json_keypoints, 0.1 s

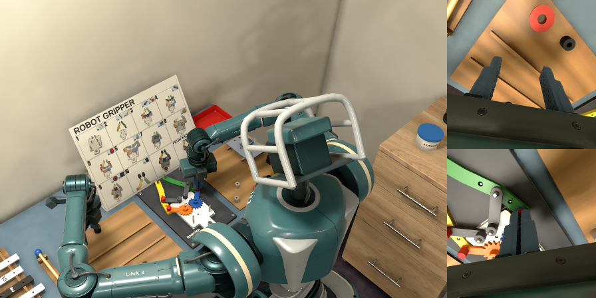R 455 -55 49, 2 1 -100, -38 -93 -1, 2. L 478 337 109, 0 0 -100, 51 -86 0, 52. Base. Camera -429 694 1386, 51 -49 -71, -67 -74 3
{"right": {"points": [453.6, -55.4, 169.1, 459.6, -44.5, 49.2, 451.3, -65.0, 49.0]}, "left": {"points": [477.8, 336.9, 229.3, 496.1, 305.9, 109.2, 459.3, 368.2, 109.3]}, "base": [0.0, 0.0, 0.000]}

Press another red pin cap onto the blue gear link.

{"right": {"points": [453.9, -56.2, 155.3, 459.6, -43.9, 35.3, 449.7, -68.0, 35.2]}, "left": {"points": [479.7, 337.1, 228.0, 497.6, 306.0, 107.9, 460.8, 368.3, 108.1]}, "base": [0.1, 0.3, 0.000]}
